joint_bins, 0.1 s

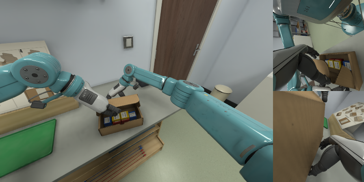R joints 86 12 -74 54 104 -73 -50, 568 -11 932, -11 0 -99, 3 100 0, 85, tips 15 -3 124, 20 97 125, 4 97 125. L joints 99 37 -75 115 101 -66 -66, 440 31 1060, 54 -21 -82, 63 74 23, 85, tips 15 3 124, 21 -97 125, 4 -97 125. Torso joints 277. Base. Head -15 38. Camera 163 -23 1344, 75 -21 -62, -26 -96 0

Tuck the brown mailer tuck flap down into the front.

128 128 128 128 128 128 128 227 128 128 128 128 128 128 128 128 128 120 132 136 121 145 129 112 222 128 128 128 128 128 128 128 128 128 128 128 128 128 128 128
